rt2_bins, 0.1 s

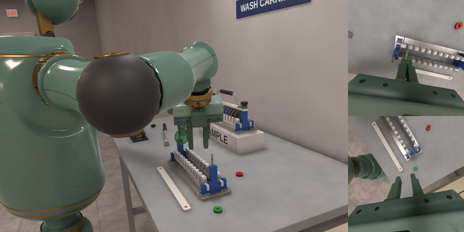R 329 -317 202, 14 27 -95, 88 -48 0, 26. L 453 -19 132, 0 0 -100, -16 -99 0, 4. Base. Camera -13 -845 434, 46 86 -24, 87 -48 -8

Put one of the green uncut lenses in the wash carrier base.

0 128 128 128 128 128 128 195 128 128 128 128 128 128 255 128 128 128
